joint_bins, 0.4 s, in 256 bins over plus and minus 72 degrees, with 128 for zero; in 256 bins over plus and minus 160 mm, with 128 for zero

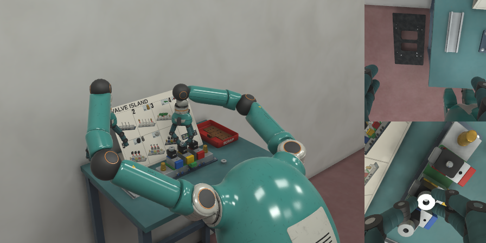R joints 134 46 -68 82 105 -105 -146, 531 -38 129, 0 1 -100, -82 -57 0, 17, tips 0 -18 145, 12 16 146, -12 16 146. L joints 169 86 -104 84 -61 115 -57, 470 346 261, 0 0 -100, 0 -100 0, 126, tips 0 75 145, 12 -74 147, -12 -74 147. Torso joints 321. Base. Camera -750 920 1007, 72 -54 -44, -61 -79 -3

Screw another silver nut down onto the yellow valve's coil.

131 129 122 127 132 131 189 4 128 128 128 128 127 128 128 128 128 128 128 128 128 128 128 128 255 128 128 128 128 128 128 128 128 128 128 128 128 128
